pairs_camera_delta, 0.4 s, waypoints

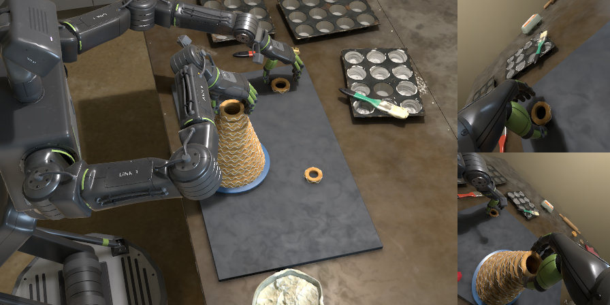R 8 -115 1710, 2 63 78, 94 -27 19, 56, tips 15 9 124, 21 79 125, 4 81 125, -13 74 122, -28 76 109. L 155 -219 2038, 2 63 77, -99 12 -7, 72, tips 15 -4 125, 21 -90 126, 4 -90 125, -12 -91 122, -27 -92 108. Base. Camera 2288, 0 -63 -77

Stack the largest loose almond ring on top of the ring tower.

R: position x=+0 y=+0 z=-1 rotation rx=-0.1 ry=+0.2 rz=+0.1 grip=-15 thumb thumb_x=+1 thumb_y=+10 thumb_z=+0 index index_x=+0 index_y=-4 index_z=+0 middle middle_x=+0 middle_y=-6 middle_z=-1 ring ring_x=+0 ring_y=+1 ring_z=+0 little little_x=+0 little_y=+1 little_z=+0 | L: position x=+0 y=+1 z=-2 rotation rx=+0.2 ry=+0.0 rz=-0.2 grip=-1 thumb thumb_x=+0 thumb_y=+0 thumb_z=+0 index index_x=+0 index_y=+0 index_z=+0 middle middle_x=+0 middle_y=+0 middle_z=+0 little little_x=+0 little_y=+0 little_z=+0 | base forward=-1 left=+0 turn_left=+0.0
